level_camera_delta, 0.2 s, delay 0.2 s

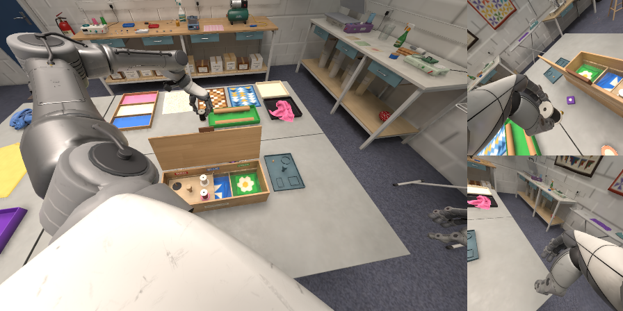R 587 487 109, -18 97 18, 71 0 70, 49, tips 13 18 134, 25 83 135, 7 84 135, -11 84 131. L -160 491 643, -5 100 1, -100 -5 6, 26, tips 15 -30 134, 26 -73 135, 7 -71 135, -11 -66 131. Base. Head 36 53. Camera 832, 0 80 60, 100 0 0

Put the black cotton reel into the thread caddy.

R500500500500500500499t500500500m500500500r500500500 L462452463499496500485t501486497i498511497m500503499r500500500 B500500500
